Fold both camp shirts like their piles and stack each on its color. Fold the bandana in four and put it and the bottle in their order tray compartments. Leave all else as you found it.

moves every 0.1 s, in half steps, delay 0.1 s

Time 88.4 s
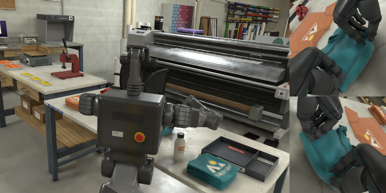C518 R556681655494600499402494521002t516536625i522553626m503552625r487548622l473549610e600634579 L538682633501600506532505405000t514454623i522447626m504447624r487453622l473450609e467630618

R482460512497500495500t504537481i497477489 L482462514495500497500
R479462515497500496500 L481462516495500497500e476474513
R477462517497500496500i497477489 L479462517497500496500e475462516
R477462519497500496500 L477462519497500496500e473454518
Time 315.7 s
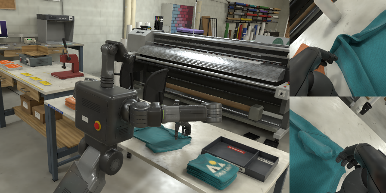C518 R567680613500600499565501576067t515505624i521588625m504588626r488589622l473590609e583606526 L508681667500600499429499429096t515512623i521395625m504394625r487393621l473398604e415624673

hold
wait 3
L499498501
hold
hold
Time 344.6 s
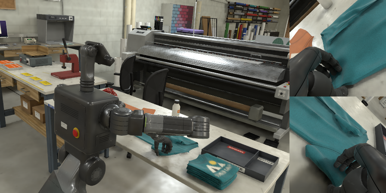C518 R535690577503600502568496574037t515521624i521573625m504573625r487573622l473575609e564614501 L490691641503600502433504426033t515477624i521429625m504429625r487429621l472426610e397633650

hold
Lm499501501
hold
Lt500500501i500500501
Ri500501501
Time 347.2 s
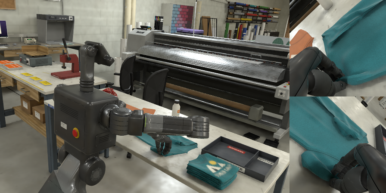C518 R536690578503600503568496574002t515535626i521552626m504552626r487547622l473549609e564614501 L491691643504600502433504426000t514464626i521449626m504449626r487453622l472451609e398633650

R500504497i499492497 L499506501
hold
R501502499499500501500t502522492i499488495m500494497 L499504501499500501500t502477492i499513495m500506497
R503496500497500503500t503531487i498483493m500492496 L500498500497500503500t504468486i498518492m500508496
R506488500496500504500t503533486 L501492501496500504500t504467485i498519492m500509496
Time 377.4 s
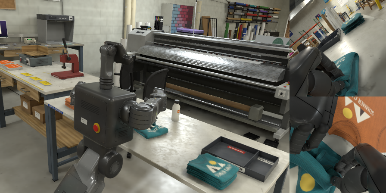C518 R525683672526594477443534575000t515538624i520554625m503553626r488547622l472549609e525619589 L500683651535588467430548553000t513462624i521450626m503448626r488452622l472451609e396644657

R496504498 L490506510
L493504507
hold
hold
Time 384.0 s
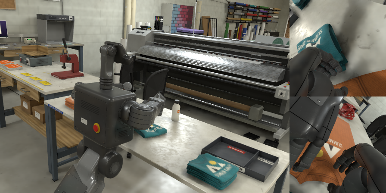C518 R510680692485598515451480585031t515524624i521570625m504570626r488571622l472573609e523625589 L484682674494600505443492582031t515476625i521430626m504430625r488430621l472427609e405630665

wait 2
R503492492499500499500t500497500i500503500m500503500r500503500l500503500 L502494493499500499500t500502500i500498500m500498500r500497500l500498500
R506488489496498496500t500491500i500509500m500509500r500509500l500509500 L505490490497500497500t500508500i500492500m500492500r500492500l500493500
R513484485493498493500t500490500i500510500m500510500r500510500l500509500 L509486486496500496500t500510500i500490500m500490500r500490500l500491500
R515484481492498491500l500506500 L513486482496502496500l500493500
R521484475490498490500m500502500 L516488479495502494500
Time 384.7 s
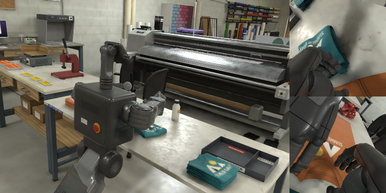C518 R511678690488599512449484585049t515515624i521579625m504579626r488580622l472581609e525623589 L485680673496600503443495582048t515484625i521422626m504422625r488421622l472419609e406630665

R521486472489498488500 L518488478495502494500
R521488472488498487500 L518490478493500493500
R518490475489498488500 L518492478493502493500e506500500
R519496474489498488500 L518498478493502493500
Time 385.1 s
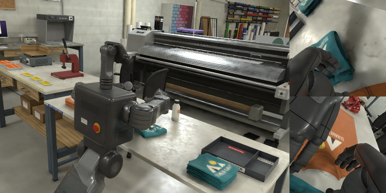C518 R516676686496600504447494585052t515513624i521580625m504580626r488581622l472582609e531620587 L489678669500600499443500582051t515486625i521420626m504420625r488419621l472418609e406631665

R519502474488496487500 L516500479493500493500
R519506474488496487500 L516508479495500494500
R518508478489496488500 L515508481495500494500
R514510479492498491500 L512510483496500496500
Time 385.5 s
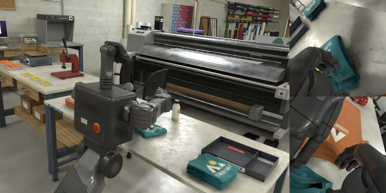C518 R520677682504600497445505584052t515513624i521580625m504580626r488581622l472582609e532618587 L492679665504600495444506583051t515486625i521420626m504420625r488419621l472418609e408633664

R512508483495498494500 L509506489496500496500
L505502493
hold
hold
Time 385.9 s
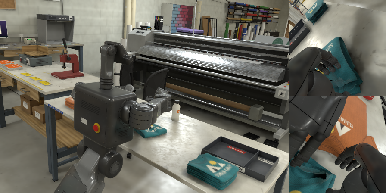C518 R522679680508599493445510583052t515513624i521580625m504580626r488581622l472582609e532618587 L494681663507600493444510583051t515486625i521420626m504420625r488419621l472418609e408634664

hold
R500500494 L500500497
R500504492 L502504496
R500508489499500499500 L503508494
R500510489 L503510494
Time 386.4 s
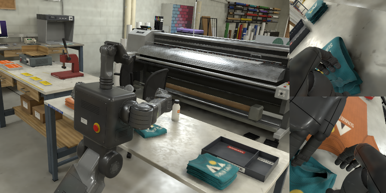C518 R522680679508599493445510583052t515513624i521580625m504580626r488581622l472582609e534619586 L494682663507600493444510583051t515486625i521420626m504420625r488419621l472418609e408634664

R500510492 L503510494501498501500
R499510493501500499500 L502510496
R499508493 L503510494
R500508494 L503510494
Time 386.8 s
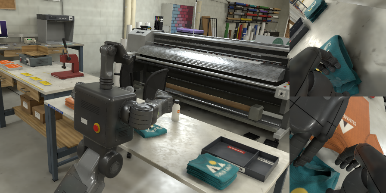C518 R522683678509599493445511583052t515513624i521580625m504580626r488581622l472582609e535620586 L495684663506600493444509582051t515486625i521420626m504420625r488419621l472418609e408635664

R502508496 L502510496
R500510497 L500508497
R500510497 L499508499
R499510496 L499510499
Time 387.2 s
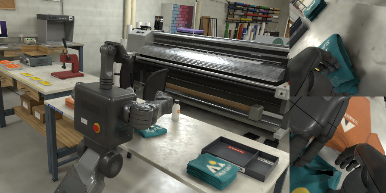C518 R522685678509599493445511583052t515513624i521580625m504580626r488581622l472582609e534621586 L495686663506600493444509582051t515486625i521420626m504420625r488419621l472418609e409636663

R499510496 L500510497
R502510496 L500510497
R502508496 L500506497
R500504497 L500504497
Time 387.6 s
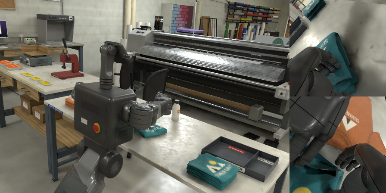C518 R522687678509599493445511583052t515513624i521580625m504580626r488581622l472582609e533623586 L495689663506600493444509582052t515486625i521420626m504420625r488419621l472418609e409637663

L500500497501500499500
hold
hold
hold
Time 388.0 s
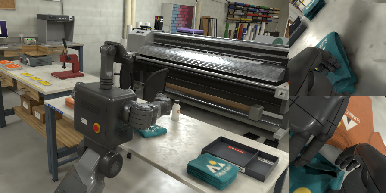C518 R522688678509599493445511583052t515513624i521580625m504580626r488581622l472582609e532623586 L495689663507600494444509582052t515486625i521420626m504420625r488419621l472418609e409637663

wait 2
R502500496 L500500497
R500502494 L500502497
R500506494 L500504497
R500506494 L500506497
R500506497
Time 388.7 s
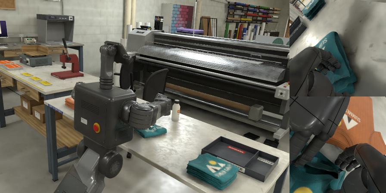C518 R522689678509599493445511583052t515513624i521580625m504580626r488581622l472582609e532624586 L495690663507600493444509582052t515486625i521420626m504420625r488419621l472418609e409638663

R500506497 L500504497
hold
L500504497
hold
Rt500501501m500501500
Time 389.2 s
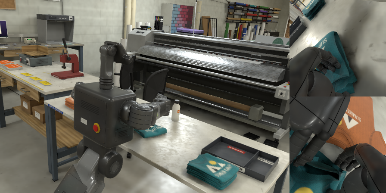C518 R522689678509599493445510583052t515513625i521580625m504580625r488581622l472582609e531624586 L495690663507600493444510582051t515486625i521420625m504420625r488419621l472418609e409638663

Ri500501501 Li500500499m500500501
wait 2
Lm501499501
hold
Rt501501499 Li500500501
R502506493t500505500i500495500m500495500r500495500l500494500 L500504497t500495500i500505501m500505500r500505500l500506500
R503504492 L502504493
R506504489t500505500m500495500r500495500l500494500 L505504490t500495500i500505500m500505500r500505500l500506500
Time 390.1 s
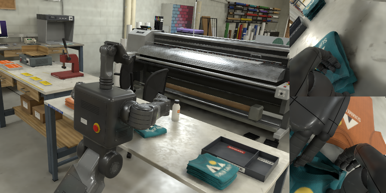C518 R522689678508599494445510583049t515514625i521579626m504578625r488579622l472579609e532624586 L495690662507600493444510582047t515484625i521422625m504422625r488422622l472421609e409638663

R508504488t501505500i500494500m500495500r500495500l501494500 L505504490t500495500i500505500m500505500r500505500l500506500
R508502488t501505500i500494500m500495500r500495500l501494500 L505504490i500505500m500505500r500505500l500506500
R508502488t500505500i500494500m500495500r500494500l500495500 L505504487t500496500i500505500r500505500l500506500
R508502488t500505500i500494500m500495500r500494500l500495500 L505504487t500495500i500505500m500504501r500505500l500505500
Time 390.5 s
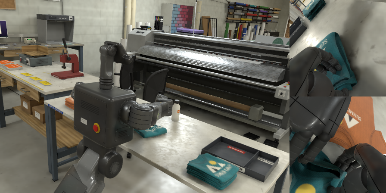C518 R523689676509599493445511583036t515521625i521572626m504572625r488572622l473571609e536624585 L496690661507600493444510582036t515479625i521428625m504428625r488428621l472429609e410638663

R506504486t500504500i500494500m500495500r500494500l500495500 L505504487t500495500i500505500m500504501r500505500l500505500
R508504488t500504500i500493500m500495500r500494500l500495500 L505504490t500494500i500505500m500504501r500505500l500505500
Rt500504500i500493500m500495500r500494500l500495500 L503506492t500494499i500505500m500504500r500505500l500505500
Rt501504500i500493499m500494500r500494500l500495500 Lt500494499i500505500m500504500r500505500l500505500
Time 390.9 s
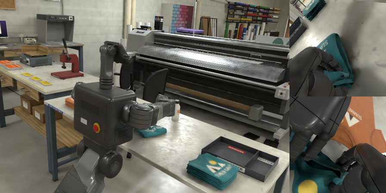C518 R524689675509599493445511583023t514527624i521565626m504566626r488564622l472565609e539623583 L497690659507600493444509582025t515474625i521435625m504434625r488435622l472435609e410639663

Rt500504500i500492499m500494500r500494500l500495500 Lt500494500i500505500m500504501r500505500l500505500
Rt500504500i500493499m500494499r500494500l500495500 L499506499i500505500r500505500l501505500
Rt500505500i500494500m500494500r500494500l500495500 Lt500495500i500506500m500504501r500505500l501505500
R500506497t500506500i500494500m500495500r500494500l500495500 Lt500493499i500506500m500505500r500505500l500505500
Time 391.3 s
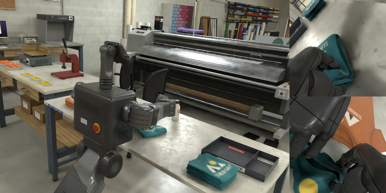C518 R524689675509599493445511583014t515529625i521558626m504558625r488557622l472559609e539623583 L498690659507600493444510582017t515470625i521438626m504437625r488441622l472442609e410639663

Rt500501500i500493500m500495500r500494499l500495500 Lt500492499i500507499m500503500r500505500l500505500
Ri500491498m500494499r500494499l500495500 Lt500492499i500508499m500500499r500505500l500505500
Ri500491497m500494499r500495500l500495500 Lt500495498i499505498m500502499l500501500
Ri500496498m500494499l501496500 Lt501490497i499508497m500504499r500503500
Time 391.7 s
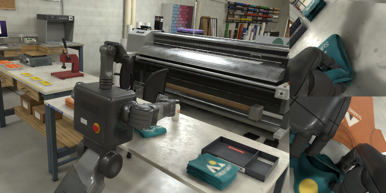C518 R524689675509599493445511583010t514528625i521553626m504552626r488549621l472552609e538623583 L498689659507600493444510582012t515467625i522442627m504439625r487447622l472448609e410639663

Rt501506499m500499500 Lt501486496i499509497m500505499
Rt501511498i499495499m500499499 L499506499
Rt502515496i499492497m500498498
Rt502516496i499491497
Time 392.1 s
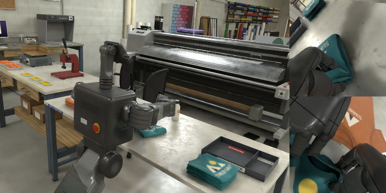C518 R524689675509599493445511583008t514529625i521553626m504552626r488547622l473549609e539623583 L497690659507600493444509582009t515466625i521443626m504441625r487448622l472447609e410639663

Rm500496498
R502506496t502516496i499490497 Lt501486496i499509497m500503500
R502502496t503525491i498485494m501493497 L499504499t503477491i499514494m500506498l500501500
R502498496t504536485i498479491m501490495 L500500497500500503500t504466484i499520491m500509496
